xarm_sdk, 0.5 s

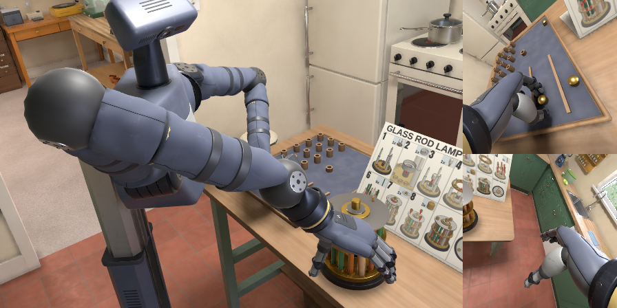R 413 -372 340, 0 0 -100, 100 0 0, 96, tips 15 -12 123, 21 106 124, 4 106 125, -13 107 122, -28 104 102. L 353 271 24, 0 0 -100, -70 -71 0, 36, tips 15 -21 124, 24 -72 125, 7 -72 125, -10 -41 66, -21 -39 59. Base. Camera 287 -917 892, -8 87 -49, 99 3 -11
right.set_servo_cartesian([413.5, -372.2, 340.1, -180.0, 0.0, 90.0])
right.set_gripper_position(850)
right.move_thumb(14.9, -11.9, 123.1)
right.move_index(21.1, 105.6, 124.2)
right.move_middle(3.9, 106.2, 125.3)
right.move_ring(-12.6, 106.7, 121.6)
right.move_little(-28.2, 104.4, 102.2)
left.set_servo_cartesian([352.9, 271.1, 24.4, -180.0, 0.0, -44.6])
left.set_gripper_position(319)
left.move_thumb(14.7, -21.2, 124.0)
left.move_index(23.9, -72.0, 125.3)
left.move_middle(6.5, -72.4, 125.4)
left.move_ring(-9.8, -40.6, 65.6)
left.move_little(-21.4, -39.4, 59.4)
base.move(0.0, 0.0, 0.0)

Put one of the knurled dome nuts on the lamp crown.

right.set_servo_cartesian([413.4, -371.9, 340.1, -180.0, 0.0, 90.0])
left.set_servo_cartesian([355.5, 272.4, 24.2, -180.0, 0.0, -44.1])
left.set_gripper_position(196)
left.move_thumb(14.8, -27.3, 124.0)
left.move_index(23.9, -62.9, 125.3)
left.move_middle(6.5, -63.3, 125.5)
left.move_little(-21.2, -39.4, 59.5)
